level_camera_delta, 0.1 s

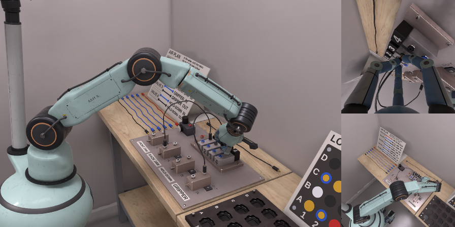R 195 673 1115, -11 76 64, -90 21 -39, 12, tips 0 -3 144, 16 10 146, -17 10 152. Camera 755, -1 44 90, 100 2 0

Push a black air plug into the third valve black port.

R500500500500500500489t500506496i501500500m510490495
